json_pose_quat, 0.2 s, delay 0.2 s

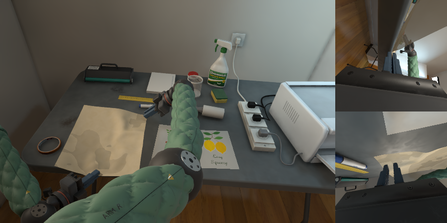R 818 301 48, -50 51 -69, -71 -70 0, 14. L 498 187 5, 95 27 -18, 14 15 98, 2. Camera 348 -307 685, 55 55 -63, 74 -67 6
{"right": {"position": [0.818, 0.301, 0.048], "rotation": [0.153, -0.849, 0.354, 0.360], "gripper": 0.014}, "left": {"position": [0.498, 0.187, 0.005], "rotation": [0.411, 0.431, 0.636, 0.491], "gripper": 0.002}}

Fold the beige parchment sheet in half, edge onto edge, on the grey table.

{"left": {"rotation": [0.411, 0.431, 0.636, 0.490], "gripper": 0.033}}
